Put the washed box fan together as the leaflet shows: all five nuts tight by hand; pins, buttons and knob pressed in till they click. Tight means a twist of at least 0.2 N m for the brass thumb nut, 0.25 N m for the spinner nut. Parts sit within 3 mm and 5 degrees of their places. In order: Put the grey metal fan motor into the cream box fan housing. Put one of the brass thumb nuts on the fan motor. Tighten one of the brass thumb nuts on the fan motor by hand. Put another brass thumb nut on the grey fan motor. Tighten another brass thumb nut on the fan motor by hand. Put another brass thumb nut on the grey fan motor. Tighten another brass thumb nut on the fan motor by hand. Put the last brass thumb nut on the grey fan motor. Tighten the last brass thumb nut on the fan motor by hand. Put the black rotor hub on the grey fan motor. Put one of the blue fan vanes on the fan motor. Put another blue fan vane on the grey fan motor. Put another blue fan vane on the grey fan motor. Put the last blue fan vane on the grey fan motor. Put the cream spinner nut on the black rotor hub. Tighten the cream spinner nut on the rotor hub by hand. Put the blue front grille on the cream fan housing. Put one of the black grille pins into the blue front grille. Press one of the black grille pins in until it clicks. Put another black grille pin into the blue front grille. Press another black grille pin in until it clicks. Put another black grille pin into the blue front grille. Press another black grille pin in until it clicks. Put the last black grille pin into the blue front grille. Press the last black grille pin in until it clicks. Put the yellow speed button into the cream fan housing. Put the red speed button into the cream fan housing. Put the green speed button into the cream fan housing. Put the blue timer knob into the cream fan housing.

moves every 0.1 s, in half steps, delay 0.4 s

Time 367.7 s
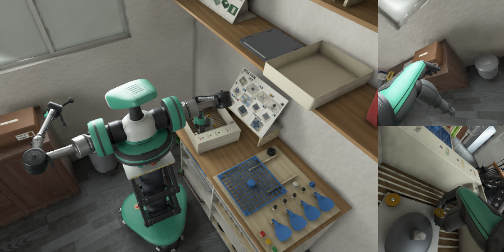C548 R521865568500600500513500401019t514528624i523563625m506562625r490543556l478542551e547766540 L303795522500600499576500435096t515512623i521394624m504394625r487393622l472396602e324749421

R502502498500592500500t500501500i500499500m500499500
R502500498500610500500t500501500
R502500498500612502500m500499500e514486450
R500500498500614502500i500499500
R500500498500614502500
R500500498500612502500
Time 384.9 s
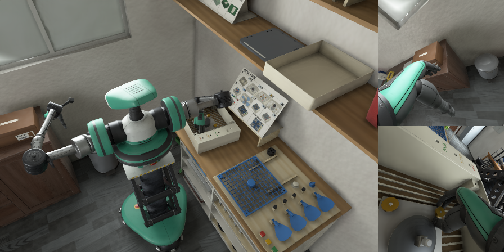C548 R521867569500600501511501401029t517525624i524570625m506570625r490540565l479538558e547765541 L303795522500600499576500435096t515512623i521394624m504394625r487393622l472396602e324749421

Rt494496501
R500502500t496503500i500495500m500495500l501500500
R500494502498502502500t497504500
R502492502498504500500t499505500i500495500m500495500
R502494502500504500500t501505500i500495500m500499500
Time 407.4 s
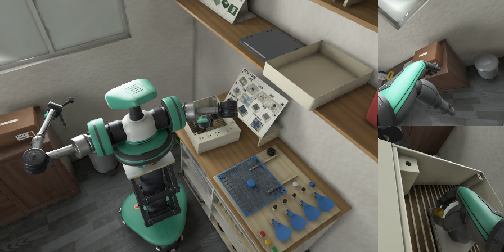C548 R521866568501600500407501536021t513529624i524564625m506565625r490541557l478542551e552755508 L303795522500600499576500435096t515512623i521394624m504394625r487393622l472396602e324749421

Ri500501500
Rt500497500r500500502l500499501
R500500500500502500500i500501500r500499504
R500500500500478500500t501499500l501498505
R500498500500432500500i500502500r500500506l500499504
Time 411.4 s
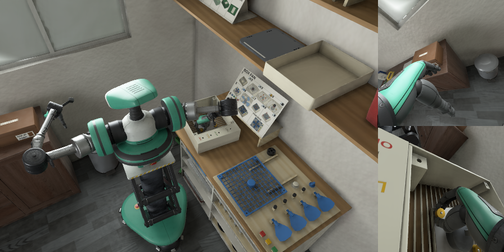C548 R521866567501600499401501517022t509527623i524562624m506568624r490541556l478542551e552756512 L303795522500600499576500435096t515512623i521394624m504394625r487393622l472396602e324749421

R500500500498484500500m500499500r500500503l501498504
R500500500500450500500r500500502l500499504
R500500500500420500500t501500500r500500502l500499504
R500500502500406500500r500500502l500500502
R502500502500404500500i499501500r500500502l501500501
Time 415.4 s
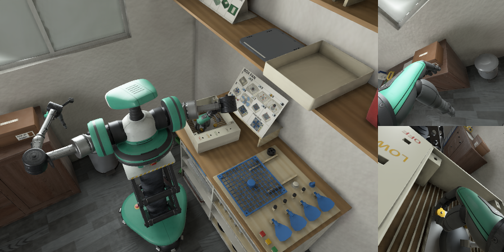C548 R521866567500600499402500480015t513532623i523559624m505565625r490543555l478542551e552758521 L303795522500600499576500435096t515512623i521394624m504394625r487393622l472396602e324749421

hold
Rt505516495i499496499m500490496
R500498502500500500500t500501500i500499500m500499500
R500498502500498500500t500499500i500501500m500501500
Rt500499500i500501500m500501500
R500498502500498500500t501499500i500502500m500501500
Rt500498500i500502500m500502500
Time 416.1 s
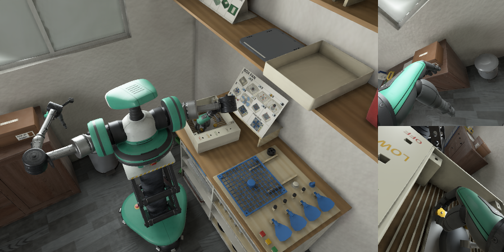C548 R521866567500600499403499477017t513531624i524559625m505566626r490543555l478542551e551758521 L303795522500600499576500435096t515512623i521394624m504394625r487393622l472396602e324749421

R500500500t501493500i500509500m500506499r500499502l500499501
Ri500510500m501505499r500498506l501498505
Ri500507501m501502500r500499504l500499503
R500492500500494500500m501499500r500497504l501499505
R500478500500480500500r500498504l500499504
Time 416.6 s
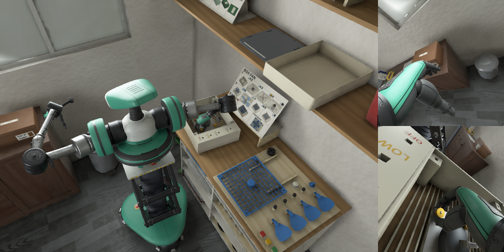C548 R521866568500600499403499475023t513528624i524563625m505569626r490543556l478542551e551758522 L303795522500600499576500435096t515512623i521394624m504394625r487393622l472396602e324749421

R500462498500462500500
R500444498500444498500t501500501r500500502l500500502
R500432498500432498500r500500502
R500426500500426498500l501500501
R501422506500426498500t500499500i500501500m500501500r500501501
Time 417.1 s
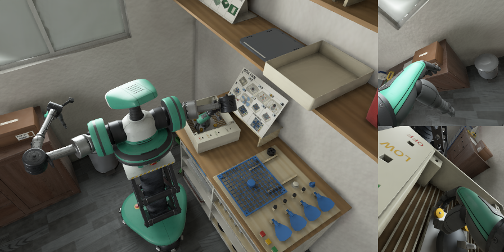C548 R521863568500600499406499466034t514522624i524571626m506572625r490539563l478539558e551757522 L303795522500600499576500435096t515512623i521394624m504394625r487393622l472396602e324749421

R496416517498428498500r500501501
R486418538498448500500t500496500i500504500m500504500
R476432569498484500500
R469454594498522500500t500496500i500503500m500503500
R463476609500554500500t500494500i500505500m500505500
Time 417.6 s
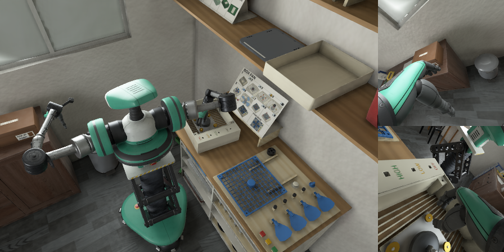C548 R521841569501600500450500413035t515522625i524572626m506572625r490540566l479539560e551755524 L303795522500600499576500435096t515512623i521394624m504394625r487393622l472396602e324749421

R459490614500574500500t500497500i500503500m500503500
R460496616500582500500t500493500i500507500m500507500
R461498612500582500500t500497500i500503500m500503500
R464498603502578502500t500493500i500507500m500507500
R470500586502566502500t500497500i500503500m500503500
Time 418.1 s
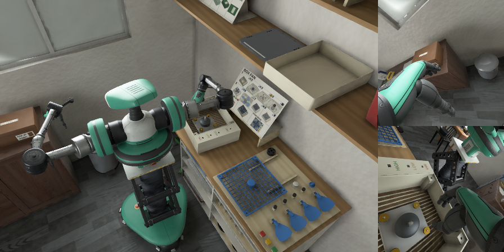C548 R513830590501600499436500423048t515515625i524578626m506578625r490540566l479539560e548761538 L303795522500600499576500435096t515512623i521394624m504394625r487393622l472396602e324749421

R479500563502548502500t500494500i500506500m500506500
R486500538502530500500
R494498517502514500500
hold
hold
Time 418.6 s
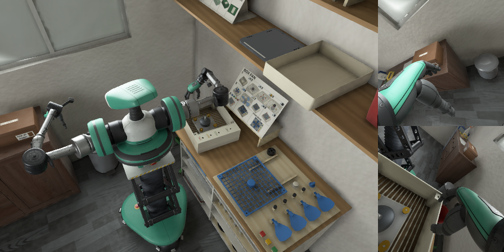C548 R504830616500600498402499479062t515509625i524585626m506586625r490540566l479539560e544766548 L303795522500600499576500435096t515512623i521394624m504394625r487393622l472396602e324749421

hold
B499500498
B497498491
R500500500 B493496481
B489494471
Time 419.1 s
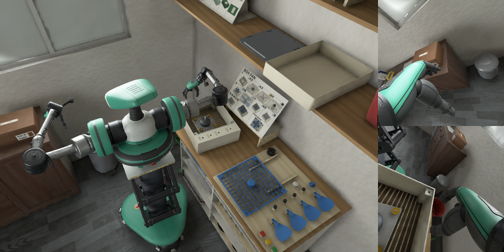C548 R503830619500600499401500488069t515505625i524589626m506589625r490540566l479539560e543766548 L303795522500600499576500435096t515512623i521394624m504394625r487393622l472396602e324749421

B485492461
B482490451
B479489443
B476487436
B474486430
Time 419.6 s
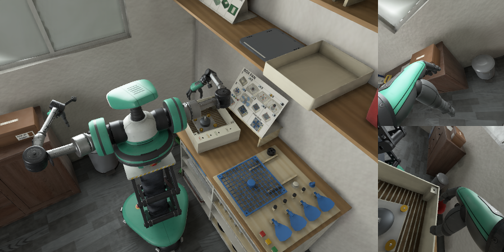C548 R518830610500600499400500496069t515505625i524589626m506589625r490540566l479539560e553766535 L310795530500600499570499429096t515512623i521394624m504394625r487393622l472396602e323749427

B472486425
B470485421
B469484419
B469485419
B470485421
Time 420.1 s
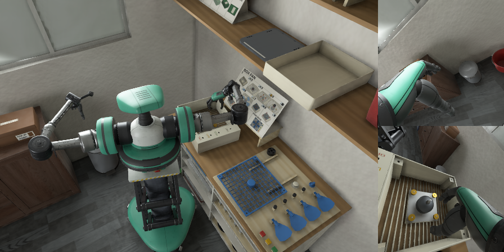C548 R558831576499600499402500520069t515505625i524589626m506589625r490540566l479539560e573766495 L337795549500600499551499414096t515512623i521394624m504394625r487393622l472396602e324749445

B471485423
B473486427
B475487432
B477488439
B480490447
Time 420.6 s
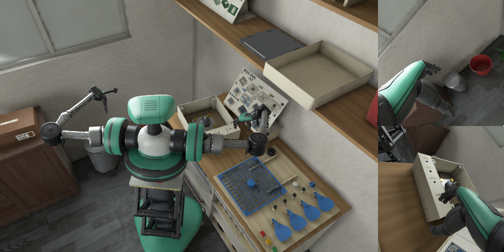C548 R591830527499600499411499546069t515505625i524589626m506589625r490540566l479539560e584766440 L370794560499600499526500404096t515512623i521394624m504394625r487393622l472396602e331749467

B484491456
B487493465
B491495475
B495497486
hold
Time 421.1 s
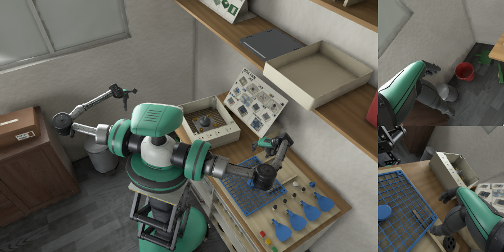C548 R607830481499600500424499565069t515505625i524589626m506589625r490540566l479539560e581766400 L400794563499600500504500400096t515512623i521394624m504394625r487393622l472396602e340749480

hold
hold
hold
hold
R512498519500516500500
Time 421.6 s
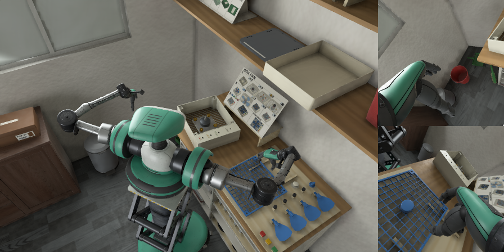C548 R610830467499600500428499570069t515505625i524589626m506589625r490540566l479539560e579766391 L409794563499600500497500400096t515512623i521394624m504394625r487393622l472396602e343749483

R526496545500536500500
R541496574500556500500
R554494594500574500500
R562492609500586500500
R564494613500590498500
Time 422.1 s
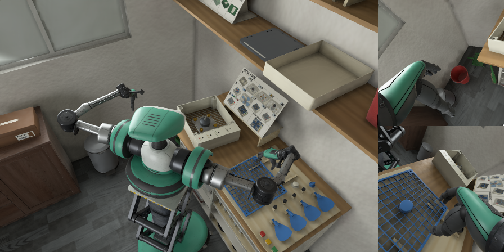C548 R613830472499600500437500578069t515505625i524589626m506589625r490540566l479539560e580766393 L408794563499600500497500400096t515512623i521394624m504394625r487393622l472396602e343749483

R564500613502590498500
R562512609502586498500
R552540594502574498500e508518584
R541566576502558496500
R528584547500538496500
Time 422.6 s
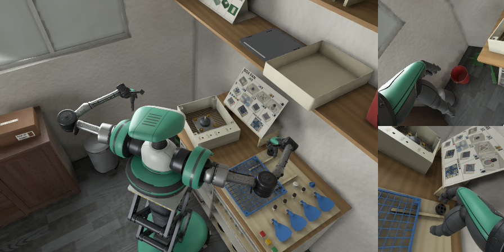C548 R627829497498600499500501600069t515505625i524589626m506589625r490540566l479539560e584772408 L409795563499600500497500400096t515512623i521394624m504394625r487393622l472396602e343749483

R513592525500520498500
R505578507
R502556500502502498500
R500530498
R500510500
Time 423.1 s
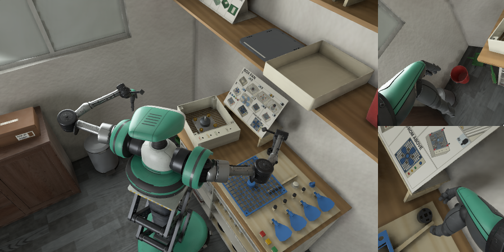C548 R637847517499600500551501586069t515505625i524589626m506589625r490540566l479539560e584779427 L409795563499600500497500400096t515512623i521394624m504394625r487393622l472396602e343749483

hold
hold
hold
hold
R502500498
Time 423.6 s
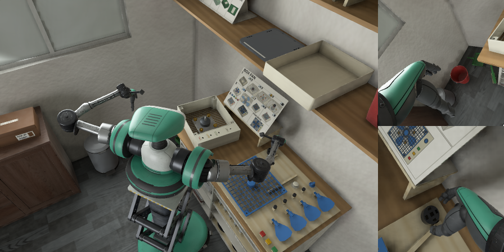C548 R638855517500600500551500586069t515505625i524589626m506589625r490540566l479539560e583782429 L408795563499600500497500400096t515512623i521394624m504394625r487393622l472396602e343749483

hold
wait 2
R498514500
R496530502
R497540504500502500500
R498540502
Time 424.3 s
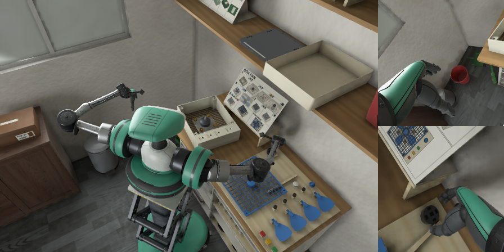C548 R638855517500600500551500586069t515505625i524589626m506589625r490540566l479539560e583782428 L408795563499600500497500400096t515512623i521394624m504394625r487393622l472396602e343749483

R500538500
R500530500
R500518500
R500504500
hold
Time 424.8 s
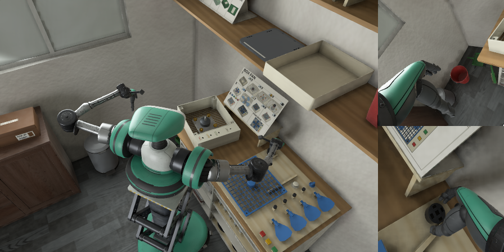C548 R637864518500600500552500585069t515505625i524589626m506589625r490540566l479539560e581786432 L409795563499600500497500400096t515512623i521394624m504394625r487393622l472396602e343749483

hold
Rt500501500i500499500m500497500
Rt500503500i500497500m500495500
Rm500495500
Rt500503500i500497500m500495500
Rt500503500i500497500m500495500
Ri500497500m500495500
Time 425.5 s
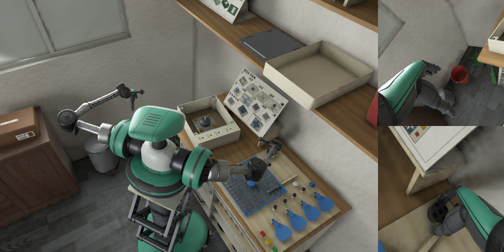C548 R637866518500600500552500585067t515505625i524588626m506587625r490540566l479539560e580787433 L408795563499600500497500400096t515512623i521394624m504394625r487393622l472396602e343749483

Rt500503500i500496500m500495500
Rt500503500i500496500m500495500
Rt500503500i500496500m500495500
Rt500498500i500495500m500500499
Ri500494500m500501500
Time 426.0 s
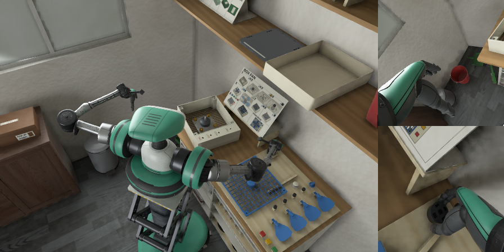C548 R637866518500600500552500585057t515510625i524583626m506579625r490540566l479539560e580787433 L408795563499600500497500400096t515512623i521394624m504394625r487393622l472396602e343749483

Ri500494500
Rt500502500i500498500m500499500
Rt501511499i499497499m500495499r500500498l500500499
Rt501518498i499494498m500492498r500500497l500500497
Rt501518498i499491498m500493498
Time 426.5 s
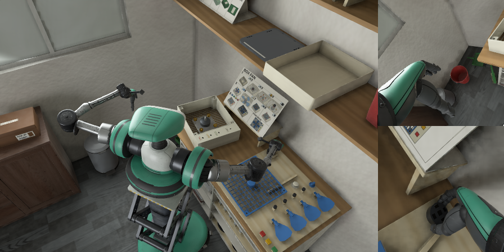C548 R637866518500600500552500585054t515508625i524576626m506578626r490540566l479539560e580787433 L408795563499600500497500400096t515512623i521394624m504394625r487393622l472396602e343749483

Rt501518498i499488498m500490498r500500497l501500497
R500496500r500500497
R500476500l500500498
R500452500r500500497l500500498
R500428500e513462476
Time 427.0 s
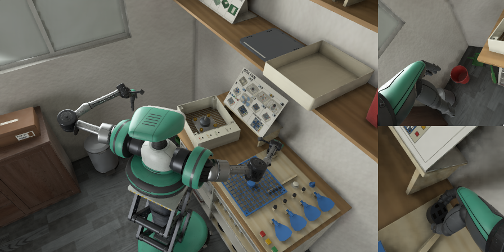C548 R637866518500600500552500585049t515511624i524576625m506576625r490540563l479540556e580787433 L409795563499600500497500400096t515512623i521394624m504394625r487393622l472396602e343749483

R496414497t501519498r500501497l500501498
R487406490498500500500
R475408479
R455420463r499501499l500501498
R435436445500500500500
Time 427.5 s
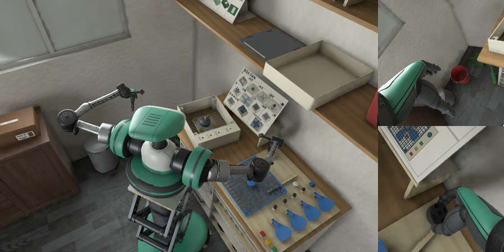C548 R637853517500600500552500585049t515511624i524575625m507575625r491540559l479540553e583780428 L409795563499600500497500400096t515512623i521394624m504394625r487393622l472396602e343749483

R417462432
R403484431r500501499
R389496451
R383500480
R386502524
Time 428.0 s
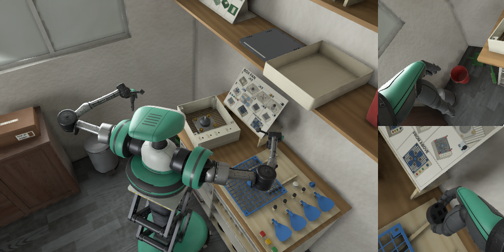C548 R621834504501600500553499585049t515511624i524575625m507575625r490542557l478541551e584771406 L409795563499600500497500400096t515512623i521394624m504394625r487393622l472396602e343749483

R395502561
R406502588e520520580
R415502597
R422498600500502500500
R419500598
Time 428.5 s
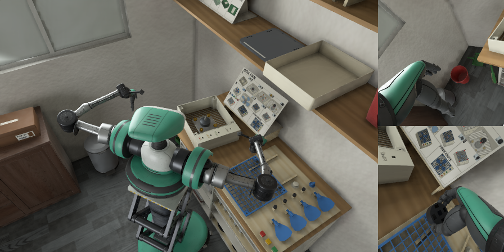C548 R594834506500600500552500585049t515511624i524575625m506575625r490542556l478541551e583770401 L408795563499600500497500400096t515512623i521394624m504394625r487393622l472396602e343749483

R419498598
R419498598
R419500598e472516614
R419500598e461510613
R419498598e451510609
